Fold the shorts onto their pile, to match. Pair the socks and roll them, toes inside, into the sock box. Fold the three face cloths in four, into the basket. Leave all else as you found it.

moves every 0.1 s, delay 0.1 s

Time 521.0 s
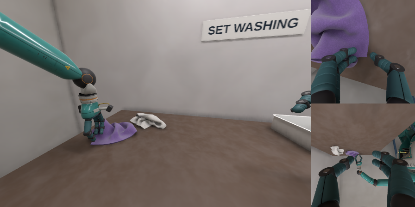C515 R591517304424564511485500401043t500469646i512529647m488530647e624459226 L438557349500600506507506400031t500524645i512477646m488477647e403458294 E515515

L500510499t500501500i500499500
L499512499
L499511500t500502500m500499500
L499511500m500499500
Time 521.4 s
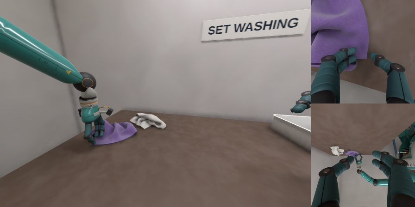C515 R591517304424564511485500401043t500469646i512529647m488530647e624459226 L438562349500600506507506400032t500525645i512476646m488476647e403461295 E515515

L500511499
L500509499
L500506500
L500505499499500500500i500499501m500499500
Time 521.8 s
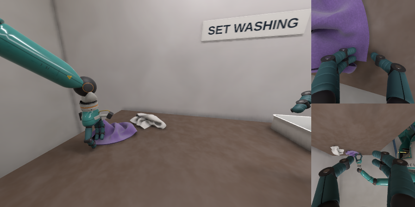C515 R591517304424564512485500401043t500469646i512529647m488530647e624459226 L438565349500600507507507400034t500526645i512476646m488476646e404463295 E515515

hold
hold
Lt500500501i500499501
Lt500498501i500501501m500501501
L500504500502500500500t500497500i500503500m500502500
